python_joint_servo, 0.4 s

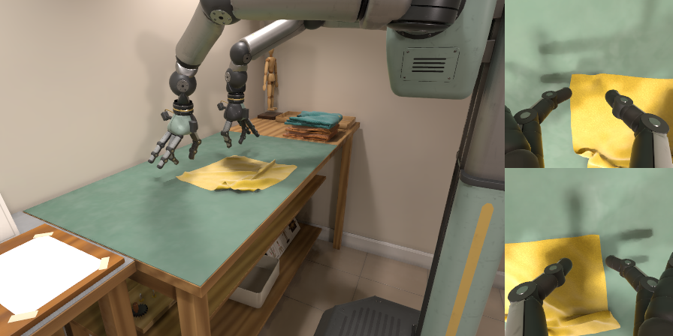R joints 98 1 -127 65 -58 18 -101, 637 -45 884, 7 -1 -100, -20 -98 0, 42, tips 0 -31 145, 23 102 130, 0 29 147, -23 101 130. L joints 96 18 -123 64 -56 14 -142, 687 182 885, 13 -3 -99, -20 -98 1, 42, tips 0 30 145, 23 -102 129, 0 -29 146, -23 -103 129. Torso joints 770. Base. Camera 42 884 1207, 46 -81 -36, -87 -49 -1
right.servo_j([1.708, 0.025, -2.221, 1.127, -1.006, 0.322, -1.767])
right.gripper.move(0.042)
right.move_thumb(0.000, -0.031, 0.145)
right.move_index(0.023, 0.102, 0.130)
right.move_middle(0.000, 0.029, 0.147)
right.move_ring(-0.023, 0.101, 0.130)
left.servo_j([1.671, 0.322, -2.155, 1.115, -0.983, 0.237, -2.471])
left.gripper.move(0.042)
left.move_thumb(0.000, 0.030, 0.145)
left.move_index(0.023, -0.102, 0.129)
left.move_middle(0.000, -0.029, 0.146)
left.move_ring(-0.023, -0.103, 0.129)
torso.move(0.770)
base.move(0.000, 0.000, 0.000)

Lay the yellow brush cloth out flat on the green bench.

right.servo_j([1.618, -0.051, -2.230, 0.967, -1.003, 0.324, -1.839])
right.move_index(0.023, 0.103, 0.129)
right.move_ring(-0.023, 0.103, 0.129)
left.servo_j([1.613, 0.289, -2.162, 1.071, -0.950, 0.210, -2.446])
left.move_thumb(0.000, 0.031, 0.145)
left.move_middle(0.000, -0.029, 0.147)
left.move_ring(-0.023, -0.102, 0.129)
